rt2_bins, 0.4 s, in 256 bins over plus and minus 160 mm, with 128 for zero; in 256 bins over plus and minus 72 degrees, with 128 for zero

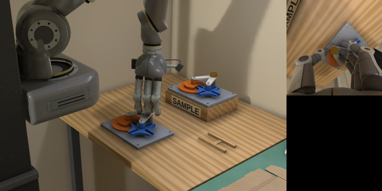R 447 76 76, -7 -5 -100, -79 -61 8, 35, tips 0 -30 176, 30 27 178, 0 28 178, -30 27 178. Base. Camera -360 -906 674, 57 72 -41, 78 -62 -1

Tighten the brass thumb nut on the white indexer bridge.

0 128 128 128 128 128 128 215 128 136 126 128 124 127 128 124 127 128 123 127 128 128 128
